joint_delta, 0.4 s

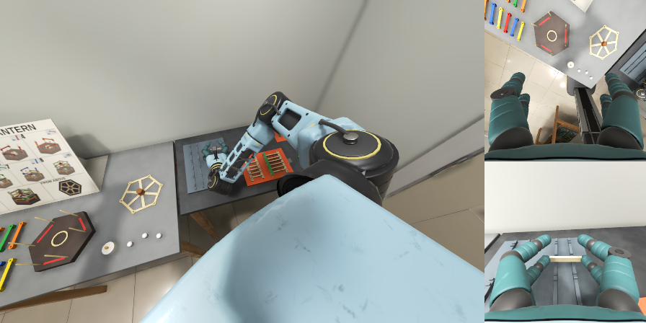R joints 66 38 -125 100 -8 -100 -132, 504 -300 855, 80 -55 -24, -57 -82 0, 37, tips 19 -28 130, 19 25 130, -19 33 131, -19 -32 131. L joints 98 40 -70 76 -90 115 -53, 533 249 1180, 0 0 -100, 0 -100 0, 112, tips 19 66 131, 19 -66 131, -19 -66 131, -19 66 131. Torso joints 745. Base. Head -47 57. Camera 103 -51 1432, 38 -40 -84, -73 -69 0

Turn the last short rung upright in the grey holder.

R475506523491475502487499t500500500i500500500m500493499r500506499 L500500500500500500500500 B500500500 E500500
